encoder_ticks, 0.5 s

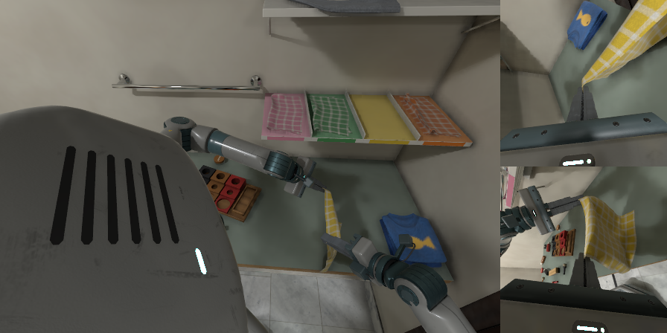R joints 28 50 -41 135 65 -54 67, 483 -83 180, 31 77 -56, 8 -61 -79, 2. L joints 75 34 -91 113 38 -55 -3, 672 15 167, 58 -43 -69, -78 -4 -62, 2. Torso joints 721. Base. Camera 83 -110 834, 56 44 -71, 59 -80 -3
2367,2618,1582,3583,2791,1431,2805,2,2903,2436,1009,3338,2478,1422,2009,2,721,0,0,2048

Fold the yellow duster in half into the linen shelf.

2322,2543,1532,3583,2653,1410,2826,3,2856,2506,987,3358,2435,1490,1981,0,721,0,0,2048
